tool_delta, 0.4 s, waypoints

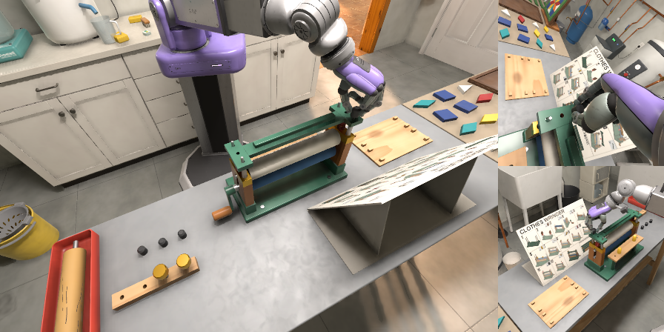R 232 336 449, 7 100 2, 94 -6 -35, 11, tips 15 34 121, 24 59 122, 7 61 123, -8 29 64, -17 31 57. Base. Camera 586, -6 76 65, 100 7 0

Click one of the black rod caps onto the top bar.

R500500501500500500489t501514495i499494498m499489495r500500499l500500501
